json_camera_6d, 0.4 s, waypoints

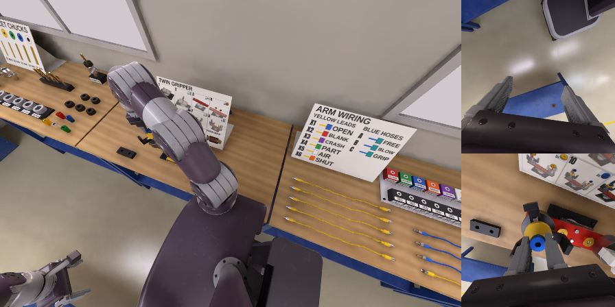R -390 -114 809, 0 49 87, 99 -13 8, 27. L -496 410 552, 0 49 87, 60 70 -39, 89. Base. Head -69 61. Camera 828, 0 -49 -87
{"right": {"position": [-0.390, -0.114, 0.809], "rotation": [-0.149, -0.862, 0.484, 0.989, -0.127, 0.077], "gripper": 0.027}, "left": {"position": [-0.496, 0.410, 0.552], "rotation": [0.802, -0.520, 0.294, 0.597, 0.700, -0.392], "gripper": 0.089}, "base": [0.000, 0.000, 0.000], "head": [-1.207, 1.058]}

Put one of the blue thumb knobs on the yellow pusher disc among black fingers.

{"right": {"position": [-0.390, -0.110, 0.816], "rotation": [-0.149, -0.862, 0.484, 0.989, -0.127, 0.077], "gripper": 0.000}, "left": {"position": [-0.496, 0.410, 0.551], "rotation": [0.795, -0.529, 0.297, 0.607, 0.695, -0.386], "gripper": 0.089}, "base": [0.000, 0.000, 0.000], "head": [-1.206, 1.058]}
